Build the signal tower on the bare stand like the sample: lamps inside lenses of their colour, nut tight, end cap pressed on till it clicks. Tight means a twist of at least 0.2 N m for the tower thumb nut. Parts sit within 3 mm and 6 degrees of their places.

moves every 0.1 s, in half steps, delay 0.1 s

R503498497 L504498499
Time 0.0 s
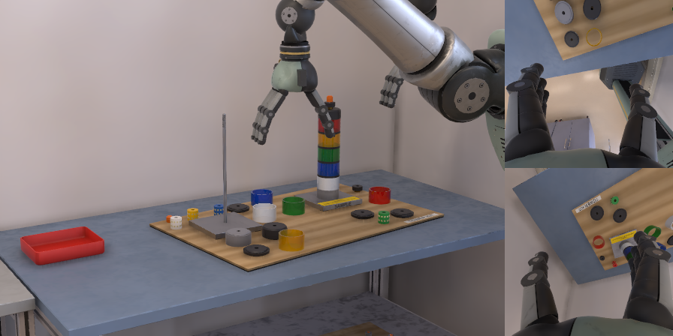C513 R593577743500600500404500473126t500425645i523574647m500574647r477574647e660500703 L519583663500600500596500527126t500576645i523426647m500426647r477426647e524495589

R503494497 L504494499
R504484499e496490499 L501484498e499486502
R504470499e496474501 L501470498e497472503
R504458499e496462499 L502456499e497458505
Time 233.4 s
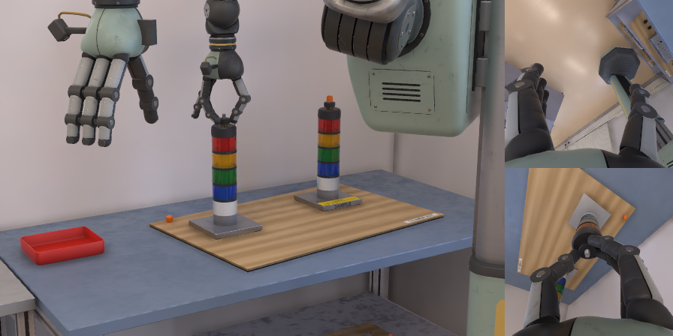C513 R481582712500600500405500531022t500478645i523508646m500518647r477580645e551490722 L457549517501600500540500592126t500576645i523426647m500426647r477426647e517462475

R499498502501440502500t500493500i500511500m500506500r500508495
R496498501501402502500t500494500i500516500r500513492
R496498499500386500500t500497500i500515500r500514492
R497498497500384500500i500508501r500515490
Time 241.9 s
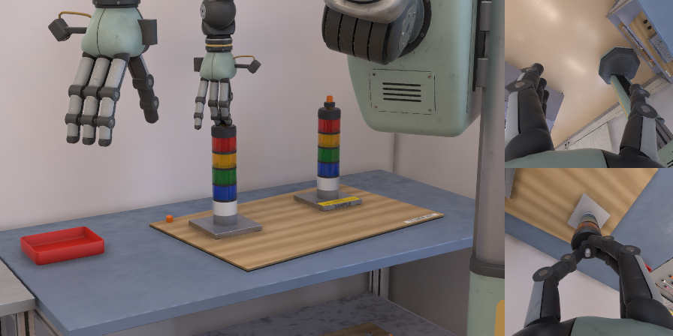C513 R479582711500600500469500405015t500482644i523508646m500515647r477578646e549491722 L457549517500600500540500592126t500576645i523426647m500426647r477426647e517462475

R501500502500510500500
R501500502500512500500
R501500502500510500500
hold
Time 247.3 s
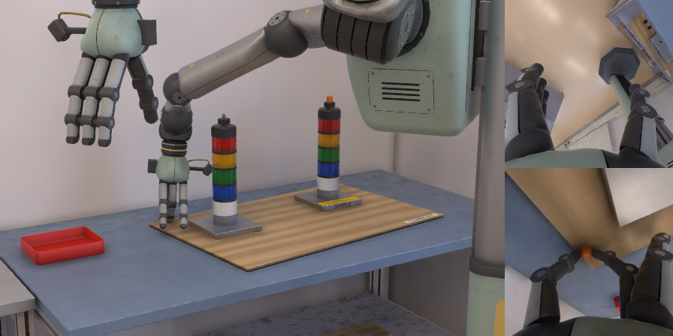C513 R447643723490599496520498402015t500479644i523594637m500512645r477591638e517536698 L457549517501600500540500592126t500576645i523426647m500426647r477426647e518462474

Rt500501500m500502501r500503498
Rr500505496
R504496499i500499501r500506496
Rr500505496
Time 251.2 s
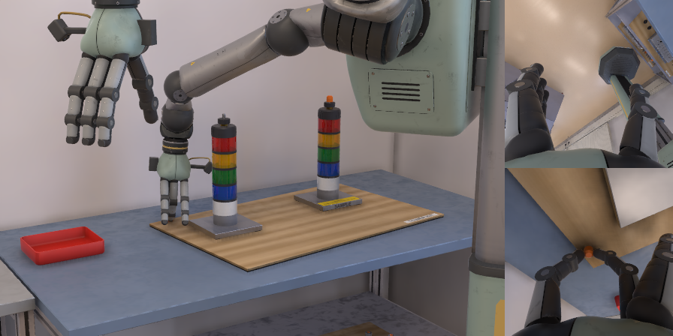C513 R448642724490599496520498402012t500484645i523598633m500514646r477598633e518535699 L457549517501600500540500592126t500576645i523426647m500426647r477426647e518462474

Ri500493505r500493505
R504484501i500496503r500493505
R507454502
R512424505498504501500i500499501r500496503
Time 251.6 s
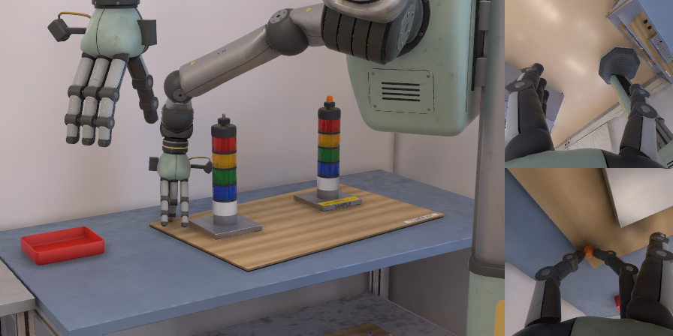C513 R448641724490599496520498402012t500485645i523591639m500514646r477591638e518534700 L457549517501600500540500592126t500576645i523426647m500426647r477426647e518462474

R521402508498514499500i500500499
R529394512499522498500r500499500
R533392513500528500500r500502498
R539392511500532500500
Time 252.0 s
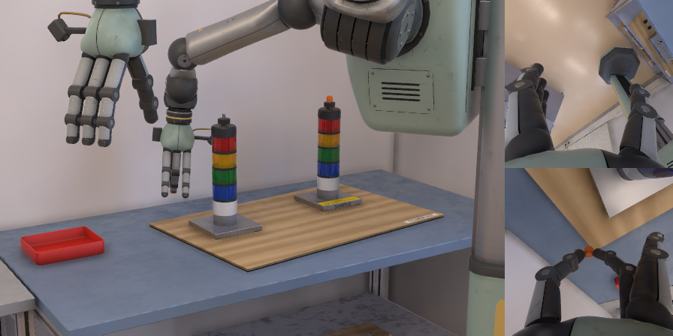C513 R451622726490599496511498401012t500485645i523589640m500514646r477587641e526520711 L457549517501600500540500592126t500576645i523426647m500426647r477426647e518462474

R544396506499534498500r500498501
R549398496499534498500e551444530
R553404482499534498500r500495503e554448527
R556406470500534500500e555446523
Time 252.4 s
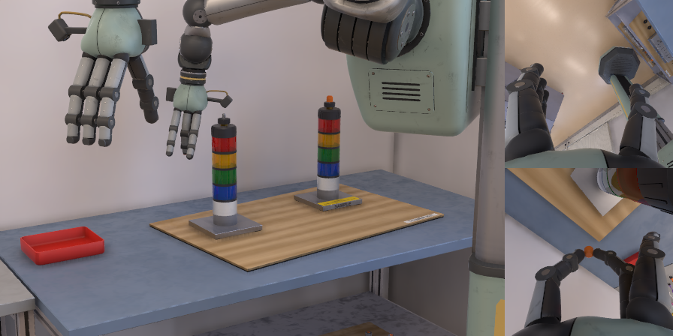C513 R460599727489599499487498401012t500485645i523587642m500514646r477587641e539507720 L457549517501600500540500592126t500576645i523426647m500426647r477426647e518462474

R559412459498532499500e552436513
R563418452498532499500e550434508
R563428447499528498500r500498501e544440501
R556446450499522498500e538456501
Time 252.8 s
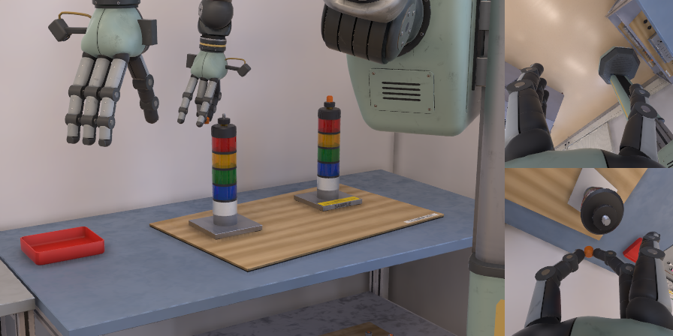C513 R472580719489599502463497407012t500485645i523586642m500514646r477584642e552494725 L457549517501600500540500592126t500576645i523426647m500426647r477426647e517461475

R543476462499512498500
R528498477499506498500
R512502490
R503500497498500499500
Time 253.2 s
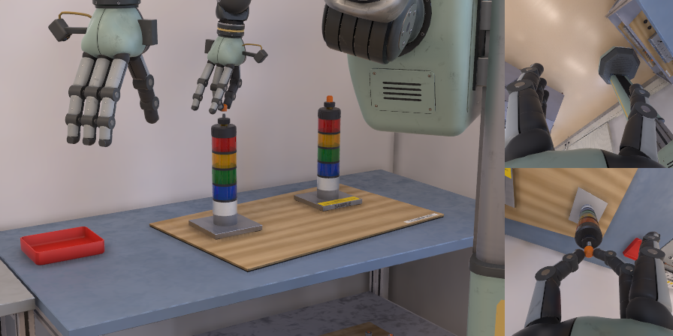C513 R481574710489599504453498412012t500485645i523586642m500514646r477583643e559489725 L457549517501600500540500592126t500576645i523426647m500426647r477426647e517461475

hold
hold
hold
hold
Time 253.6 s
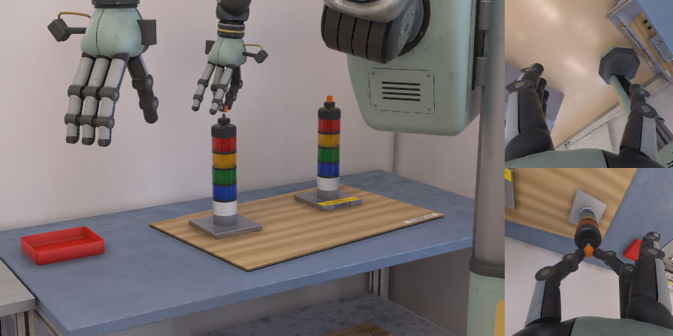C513 R481574710490599503453497412012t500485645i523586642m500514646r477583643e559489725 L457549517501600500540500592126t500576645i523426647m500426647r477426647e517461475

hold
R500500500
hold
hold
hold
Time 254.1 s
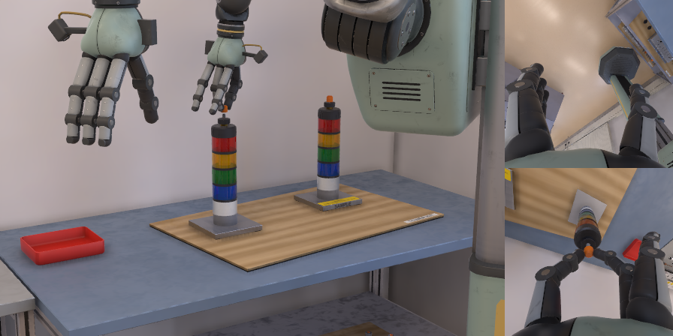C513 R481574710490599502453497412012t500485645i523586642m500514646r477583643e559489725 L457549517501600500540500592126t500576645i523426647m500426647r477426647e517461475

hold
R501500504
R501504504
R502506501
R502506499
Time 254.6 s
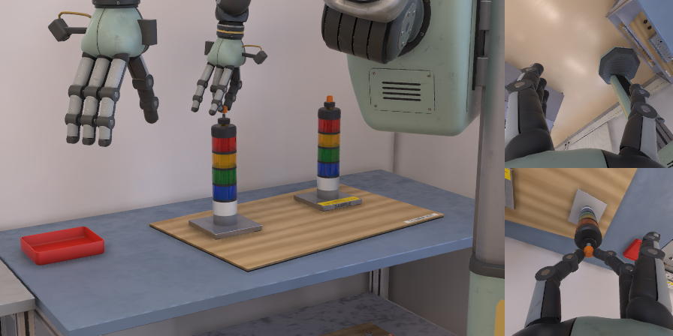C513 R481575711490599502453497412012t500485645i523586642m500514646r477583643e559489725 L457549517501600500540500592126t500576645i523426647m500426647r477426647e517461475

R502506499
R502508499
R502508499
R504506501
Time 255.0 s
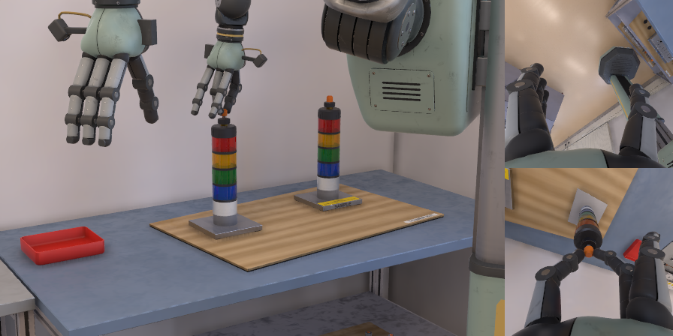C513 R481576710490599503453497412012t500485645i523586642m500514646r477583643e558490726 L457549517501600500540500592126t500576645i523426647m500426647r477426647e517461475

R504506501
R502506499
R502506499
R502498501
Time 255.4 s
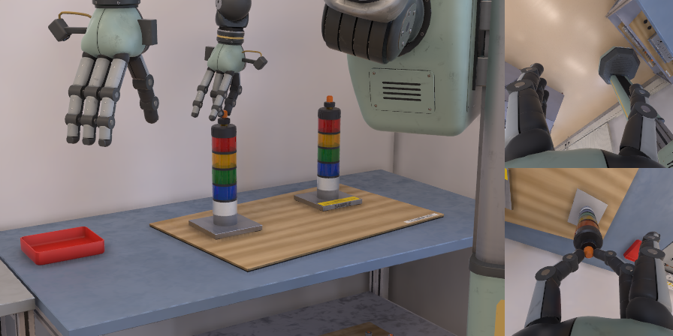C513 R481577710490599503453497412011t500485645i523586642m500514646r477583643e558491726 L457549517500600500540500592126t500576645i523426647m500426647r477426647e517461475

hold
hold
hold
hold
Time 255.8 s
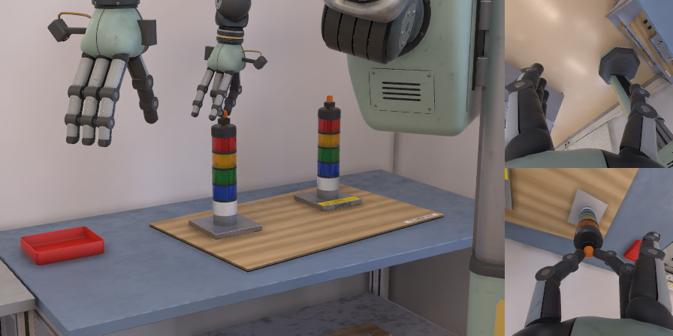C513 R481577710490599502453497412011t500485645i523586642m500514646r477583643e558491726 L457549517501600500540500592126t500576645i523426647m500426647r477426647e517461475

hold
Rt500509497m500487495
R502502499t500512495i500504497m500481492r500499500
Rt500513495r500497501
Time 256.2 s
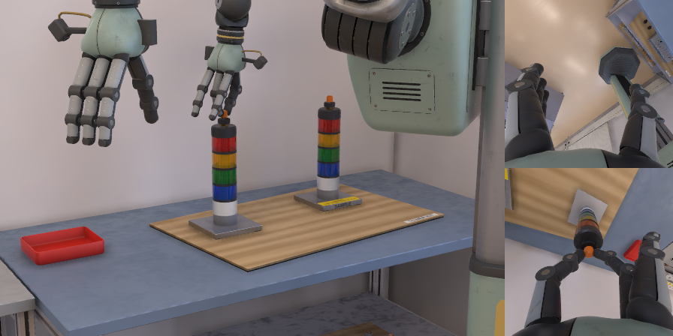C513 R481577710490599503453497412011t500485645i523586642m500514646r477583643e558491726 L457549517501600500540500592126t500576645i523426647m500426647r477426647e517461475

R502504499i500503498m500481492r500497501
R502506501r500497501
R502506501i500503498r500498501
R502508501
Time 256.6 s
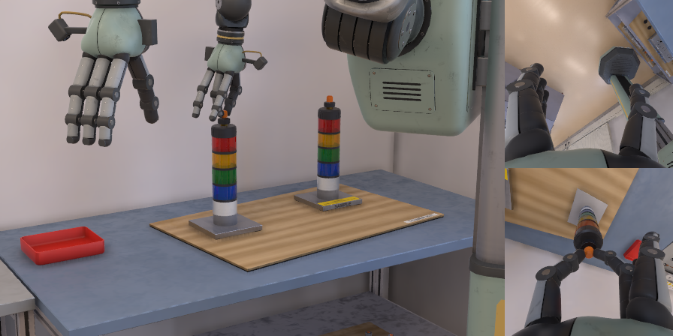C513 R481577710490599503453497412010t500486645i523586642m500513646r477579644e558491726 L457549517500600500540500592126t500576645i523426647m500426647r477426647e517461475

R502510499
R502510501
R502512501
hold
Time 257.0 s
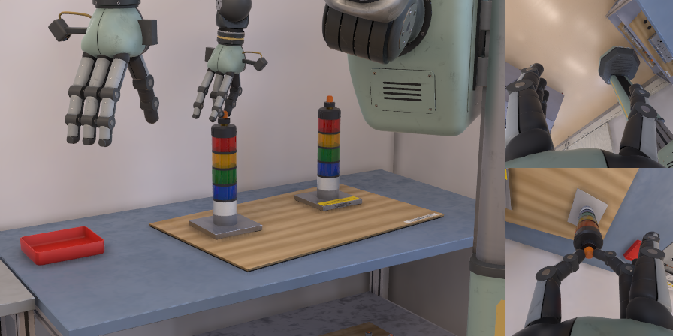C513 R481578710489599503453497412010t500486644i523586642m500513646r477579645e558491726 L457549517500600500540500592126t500576645i523426647m500426647r477426647e517461475

hold
R502504501
R502498501
R502494501
R502492501
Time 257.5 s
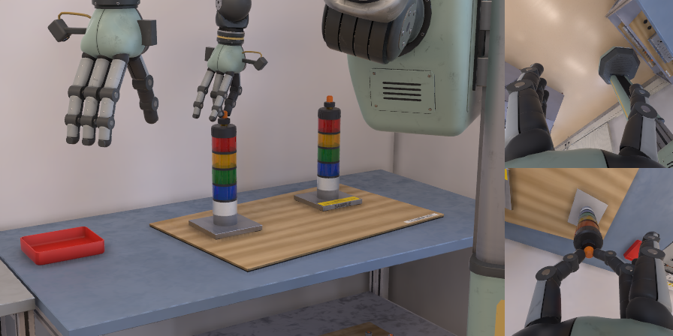C513 R481578710490599502453497412010t500486645i523586642m500514646r477579645e558491726 L457549517501600500540500592126t500576645i523426647m500426647r477426647e517461475

hold
R502494499
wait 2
Rt500509496i500502499m500485494r500499500
R502498499t500503499i500501500m500495498r500499500
Rt500499500m500501500r500501500
Rr500501500
Rt500499500m500501500
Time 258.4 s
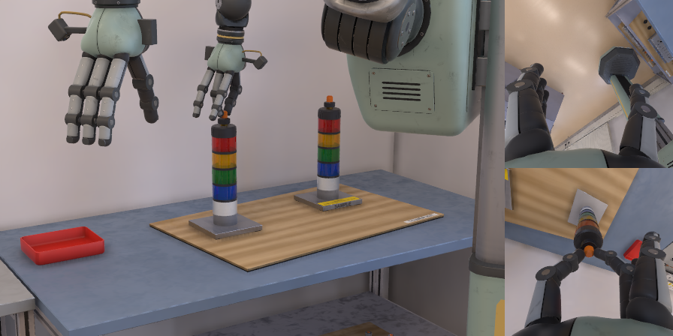C513 R481577710490599503453497412014t500484645i523585642m500516647r477579645e558491726 L457549517500600500540500592126t500576645i523426647m500426647r477426647e517461475

hold
Rt500497500i500502499m500503500r500501499
R504494499t500492500i500507495m500506500r500509495
R510474491t500489500i500510493m500509500r500515491e503470491
R519450480t500488500i500513491m500511500r500516490e514458490
R535442458t500490500i500511491m500510500r500515490e522456489
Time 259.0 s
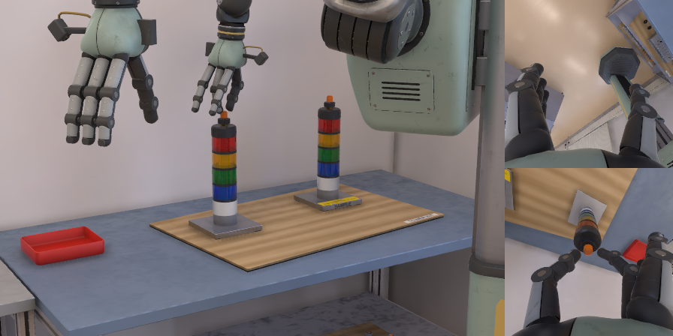C513 R482573709490599503453497412028t500477645i523592638m500522647r477588639e559488725 L457549517501600500540500592126t500576645i523426647m500426647r477426647e517461475

R550446437r500511492e528456489
R556454429r500506495e527466492
R556462431r500503497e524468490
R546472444e519466488
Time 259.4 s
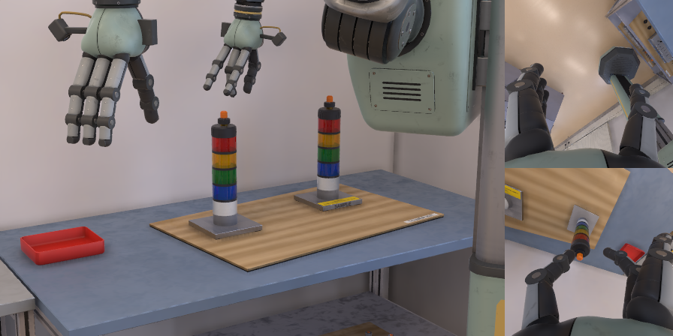C513 R492563696489599503453498412044t500469645i523597634m500530647r477601631e565479723 L457549517501600500540500592126t500576645i523426647m500426647r477426647e517461475

R534480460r500502499e514474490
R521490479
hold
R502498499
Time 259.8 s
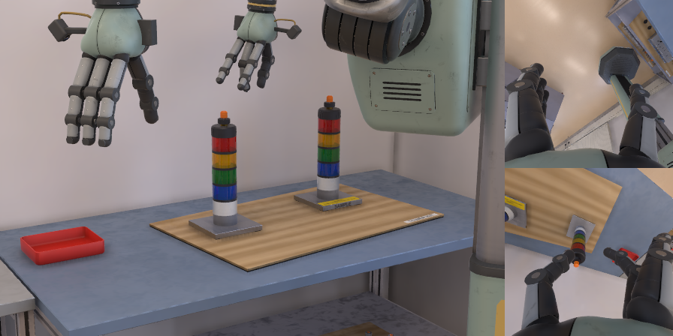C513 R498559689489599503453498412044t500468645i523596635m500531647r477603629e569474722 L457549517501600500540500592126t500576645i523426647m500426647r477426647e517461475

hold
hold
hold
hold
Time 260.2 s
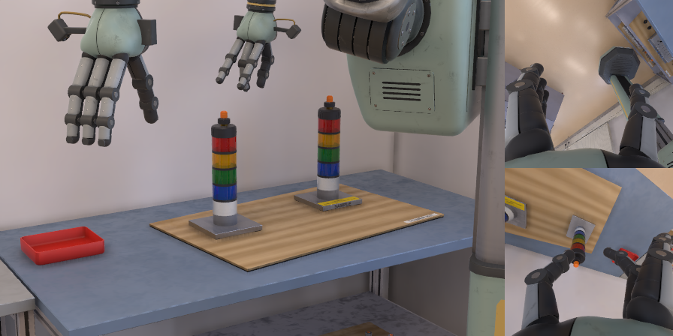C513 R498559689490599503453497412044t500468645i523596635m500531647r477603629e569474722 L457549517501600500540500592126t500576645i523426647m500426647r477426647e517461475

hold
hold
hold
hold
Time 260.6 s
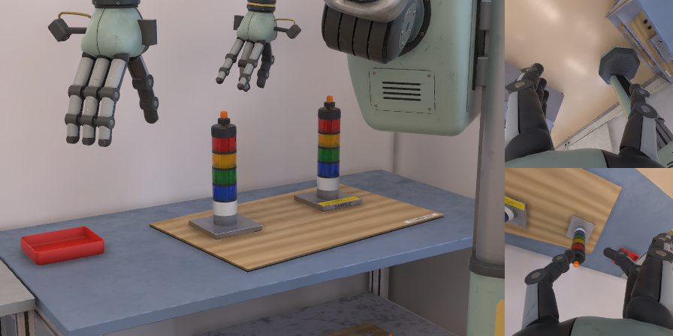C513 R498559689490599503453497412044t500468645i523596635m500531647r477603629e569474722 L457549517501600500540500592126t500576645i523426647m500426647r477426647e517461475

hold
hold
hold
hold
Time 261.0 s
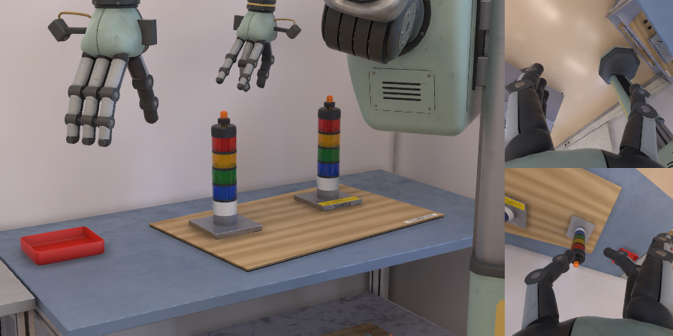C513 R498559689490599503453497412044t500468645i523596635m500531647r477603629e569474722 L457549517501600500540500592126t500576645i523426647m500426647r477426647e517461475

done
